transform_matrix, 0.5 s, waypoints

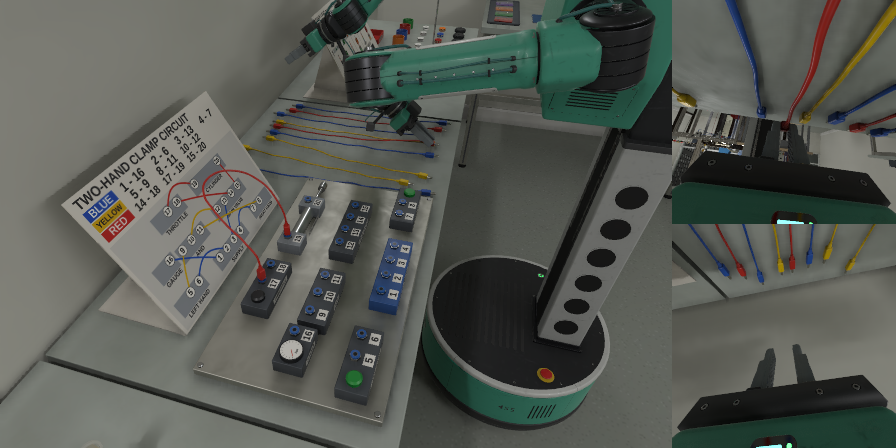R 780 -105 209, 81 1 -59, -1 100 0, 26. L 366 -63 33, -77 0 -64, -1 -100 1, 12. Base. Camera 279 1095 684, 23 -73 -65, -96 -29 -1
right matrix: -0.591 -0.009 0.807 0.780 -0.003 1.000 0.009 -0.105 -0.807 0.003 -0.591 0.209; gripper: 0.026
left matrix: 0.639 -0.011 -0.769 0.366 -0.014 -1.000 0.003 -0.063 -0.769 0.009 -0.639 0.033; gripper: 0.012
base: 0.000 0.000 0.000

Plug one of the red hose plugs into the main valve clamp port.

right matrix: -0.591 -0.008 0.807 0.779 -0.004 1.000 0.007 -0.101 -0.807 0.001 -0.591 0.199; gripper: 0.028
left matrix: 0.839 -0.055 -0.541 0.354 -0.058 -0.998 0.012 -0.047 -0.541 0.022 -0.841 0.065; gripper: 0.000
